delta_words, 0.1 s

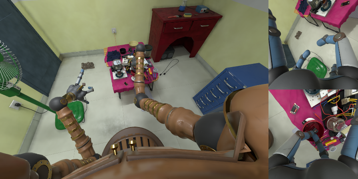R 16 694 727, -12 97 19, 85 0 52, 0, tips 0 -9 179, 146 0 157, 0 9 180, -146 0 157. L -411 629 445, 6 57 82, 100 0 -7, 40, tips 0 30 163, 144 0 160, 0 -30 163, -144 0 159. Camera 872, 0 83 56, 100 0 0

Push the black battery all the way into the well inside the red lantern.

R down 6 open 1t500505497i497500503m500490495r504500503 L right 0 open 1t500501500i503500497m500500500r498500498
